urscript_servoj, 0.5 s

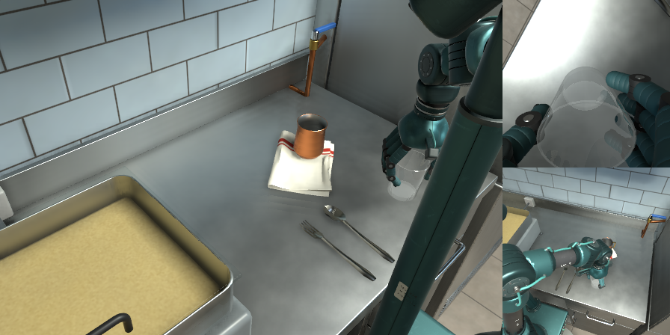R joints -54 10 116 0 54 -74, 269 352 104, 0 0 -100, -62 78 0, 62, tips 0 -43 144, 35 26 146, 12 37 147, -12 37 147, -35 27 146. Camera -486 67 697, 54 55 -64, 73 -68 4
servoj([-0.9506, 0.1698, 2.0231, -0.0072, 0.9469, -1.2871])
rq_move(130)
set_thumb([0.000, -0.043, 0.144])
set_index([0.035, 0.026, 0.146])
set_middle([0.012, 0.037, 0.147])
set_ring([-0.012, 0.037, 0.147])
set_little([-0.035, 0.027, 0.146])

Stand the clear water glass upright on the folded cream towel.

servoj([-0.9860, 0.1877, 1.9934, -0.0071, 0.9597, -1.2516])
rq_move(159)
set_thumb([0.000, -0.029, 0.143])
set_middle([0.012, 0.025, 0.146])
set_ring([-0.012, 0.026, 0.146])
